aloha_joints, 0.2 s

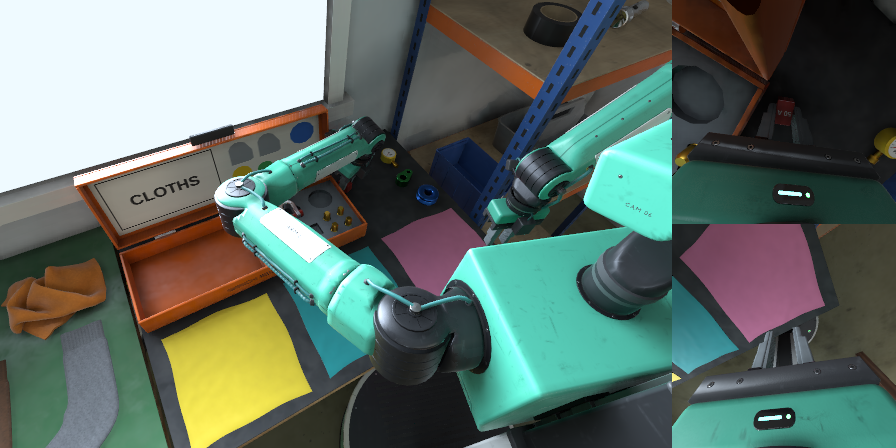R joints 137 20 -118 141 -64 53 -78, 300 -67 167, 0 0 -100, -1 -100 0, 27. L joints 79 37 -88 96 69 -89 100, 642 198 28, 16 14 -98, 65 -76 0, 23. Torso joints 556. Base. Camera -92 422 842, 58 -16 -80, -19 -98 6
[1.387, 0.645, -1.529, 1.673, 1.200, -1.554, 1.751, 0.21, 2.391, 0.346, -2.052, 2.460, -1.109, 0.931, -1.369, 0.25, 0.556, 0.000, 0.000, 0.000]

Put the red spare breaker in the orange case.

[1.389, 0.645, -1.527, 1.674, 1.202, -1.557, 1.751, 0.16, 2.391, 0.346, -2.052, 2.460, -1.109, 0.930, -1.369, 0.25, 0.556, 0.000, 0.000, 0.000]
